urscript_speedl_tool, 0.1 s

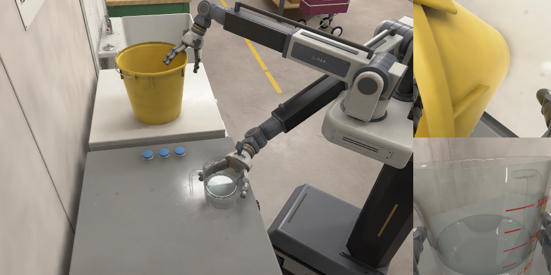R 57 793 717, -52 6 -85, -85 0 52, 126, tips 0 -75 145, 12 74 146, -12 74 147. L -98 671 1269, -44 87 -23, 77 49 41, 126, tips 0 75 145, 12 -74 147, -12 -74 147. Camera 867, 1 64 77, 100 -1 0

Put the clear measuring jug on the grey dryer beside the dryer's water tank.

speedl(in_tool([0.000, 0.000, 0.000, 0.00, 0.00, 0.00]), a=5) # right
rq_move(0) # right
set_thumb([0.000, 0.000, 0.000]) # right
set_index([0.000, 0.000, 0.000]) # right
set_middle([0.000, 0.000, 0.000]) # right
speedl(in_tool([0.000, 0.000, 0.000, 0.00, 0.00, 0.00]), a=5) # left
rq_move(0) # left
set_thumb([0.000, 0.000, 0.000]) # left
set_index([0.000, 0.000, 0.000]) # left
set_middle([0.000, 0.000, 0.000]) # left
